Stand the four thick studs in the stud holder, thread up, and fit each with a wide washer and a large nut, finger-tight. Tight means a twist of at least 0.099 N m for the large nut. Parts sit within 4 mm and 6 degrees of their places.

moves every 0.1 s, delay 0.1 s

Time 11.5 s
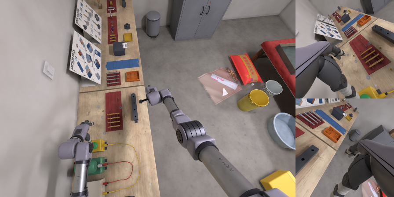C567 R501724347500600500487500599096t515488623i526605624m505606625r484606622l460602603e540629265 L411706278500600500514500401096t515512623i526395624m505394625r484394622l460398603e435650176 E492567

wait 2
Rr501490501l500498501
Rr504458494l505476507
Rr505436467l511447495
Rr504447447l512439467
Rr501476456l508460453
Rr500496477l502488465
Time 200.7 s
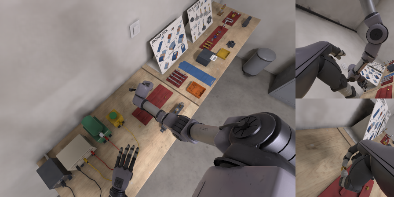C562 R496707375500600500523500597003t515532608i522555610m505545565r488542558l472539552e541642288 L486662261528543586487590459096t515512623i526395624m505394625r484394622l460398603e527640164 E448563

hold
hold
L500500500
hold
R500500500
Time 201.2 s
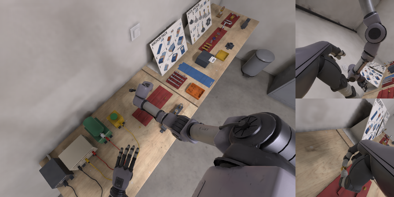C564 R496716373499600500523500597003t515532608i522555610m505545565r488542558l472539552e541650286 L486671259528542586487591460096t515512623i526395624m505394625r484394622l460398603e526648161 E448563

R501500499500498500500
R502499496500494500500
R505497493500490500500
R507496491500485500500
R508496489500483500500
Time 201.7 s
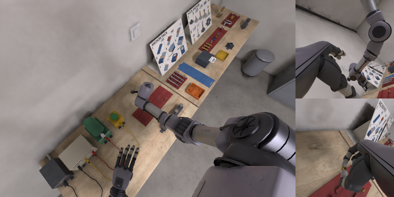C564 R498716370500600500512500599003t515532608i522555610m505545565r488542558l472539552e545651284 L486671259528542586487591460096t515512623i526395624m505394625r484394622l460398603e526648161 E448563

R508496489500482500500
R508496489500481500500
R508496489500482501500
R508496488500482501500t502504499
R508496488500482500500
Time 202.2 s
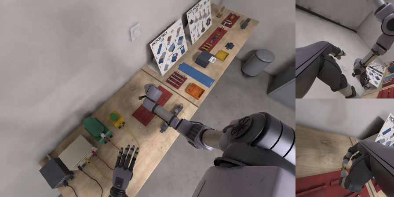C564 R502713364499600500477499597003t515532608i522555610m505545565r488542558l472539552e559654279 L486671259528542586487591460096t515512623i526395624m505394625r484394622l460398603e526648161 E448563

R507496487500482500500
R507497488500482501500
R507498488499482501500
R507497488499482500500
R507497487499482500500
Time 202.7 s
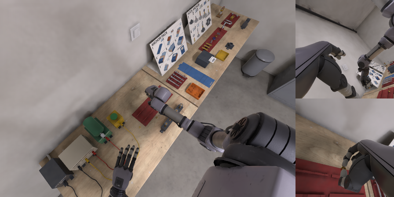C564 R506712357499600500446499584003t516532609i522555610m505545565r488542558l472539552e572654277 L486671259528542586487591460096t515512623i526395624m505394625r484394622l460398603e526648161 E448563

R507498487499482501500
R507498487500482501500
R507498487500482500500
R508499487499482500500
R508499488499482501500
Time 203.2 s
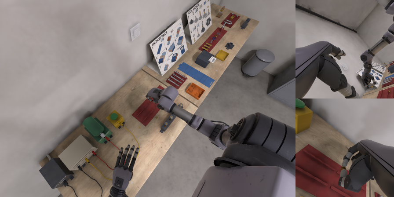C564 R510711350499600500420499561003t516532609i522555610m505545565r488542558l472539552e584651278 L486671259528542586487591460096t515512623i526395624m505394625r484394622l460398603e526648161 E448563

R508498488499482501500
R507497487499482500500
R507497487499482500500
R507498488499482500500
R507499488499482500500
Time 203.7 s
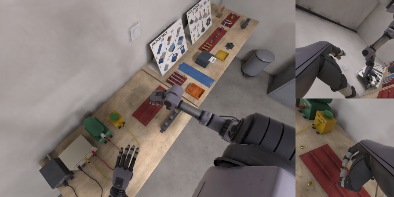C564 R514709343499600499405499530003t516532609i522555610m505545565r488542558l472539552e594646282 L486671259528542586487591460096t515512623i526395624m505394625r484394622l460398603e526648161 E448563

R506499488499482500500
R506499488499482500500
R506499488499482500500
R506498488499482500500
R507498488500482500500
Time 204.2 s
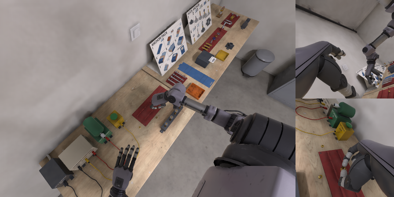C564 R517709336499600498400499495003t516532609i522555610m505545565r488542558l472539552e599641287 L486671259528542586487591460096t515512623i526395624m505394625r484394622l460398603e526648161 E448563

R507498487500482500500
R507499487499482500500
R507499488499482500500
R507499488499482500500
R507500487499482500500
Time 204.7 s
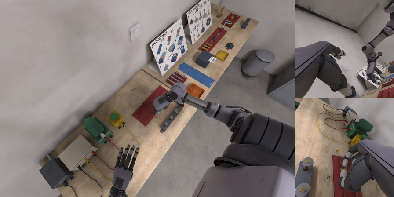C564 R521708329500600498408499461002t516532609i522555610m505545565r488542558l472539552e601639291 L486671259528542586487591460096t515512623i526395624m505394625r484394622l460398603e526648161 E448563

R507500488499482500500
R507500488499482500500
R507500487499482499500
R507501487500482499500
R507501488500482500500
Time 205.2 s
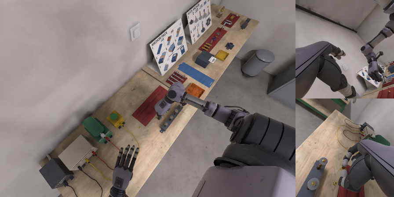C564 R525708322501600497426499432002t516532609i522555610m505545565r488542558l472539552e600639291 L486671259528542586487591460096t515512623i526395624m505394625r484394622l460398603e526648161 E448563

R508501488499483500500
R507501488499483499500
R507501487500482499500
R506502488500482500500
R507505489500482500500
